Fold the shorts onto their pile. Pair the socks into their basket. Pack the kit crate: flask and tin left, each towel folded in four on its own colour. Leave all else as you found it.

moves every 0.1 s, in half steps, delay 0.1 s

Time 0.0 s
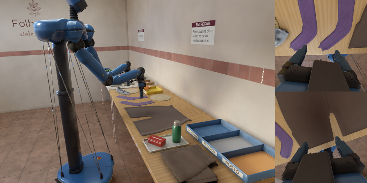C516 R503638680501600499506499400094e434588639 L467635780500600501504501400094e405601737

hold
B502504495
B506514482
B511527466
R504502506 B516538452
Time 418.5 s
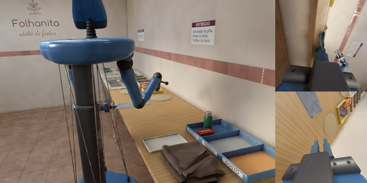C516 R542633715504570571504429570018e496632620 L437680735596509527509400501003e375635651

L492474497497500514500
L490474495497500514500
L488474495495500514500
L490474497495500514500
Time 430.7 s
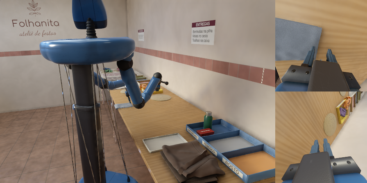C516 R542633715504570571504429570018e496632620 L479674748521598506594478526042e416605683

L500472500
L498466500500500496503
L498460498
L498458498
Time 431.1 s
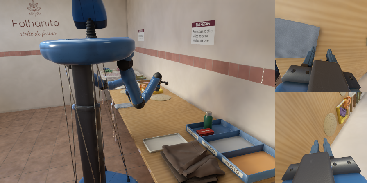C516 R542633715504570571504429570018e496632620 L479668748523597507594476525042e415608681

L500462498
L500470498500500498503
L502484500500500498495
L500496500
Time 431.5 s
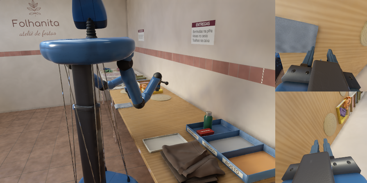C516 R542633715504570571504429570018e496632620 L479660748525597507593474525045e414609681

hold
L500498500500500500505
hold
hold
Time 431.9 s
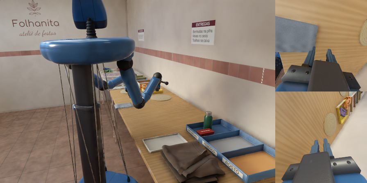C516 R542633715504570571504429570018e496632620 L479659748525597507593474525040e414608681

hold
L484498493502500496500
L469496490503500492505
L457498487503500488500
L449496485505500486500
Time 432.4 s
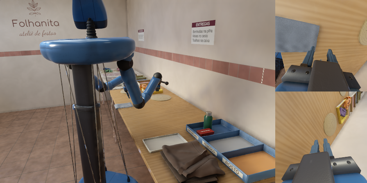C516 R542633715504570571504429570018e496632620 L476659747527596508592471525045e411613678

L443496480505502482500
L439494482505500480500
L435496482505500480500
L433496480505500478500
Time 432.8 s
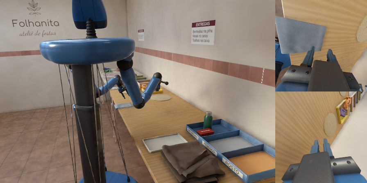C516 R541633715504570571504429570018e496632620 L464658743540591512588459523045e399624670

L437496484505500478500
L443498488505500480500
L448502491505500480500
L451504489505502478500
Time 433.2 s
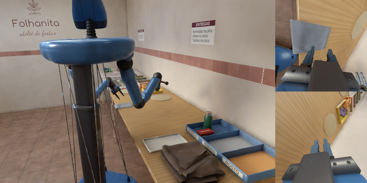C516 R541633715504570571504429570018e496632620 L450657739554583516580444521045e387632660

L451508487505500478500
L451512487505500478500
L453512487505500478500
L455514487506500476500
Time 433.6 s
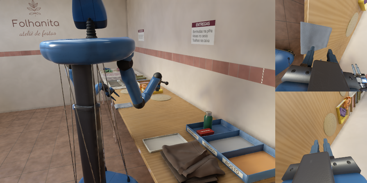C516 R542633715504570571504429570018e496632620 L438658737567572519570431518045e379636650

L455516489508500476500
L456520491508500476500
L462520492506500476500
L469518490506500476504
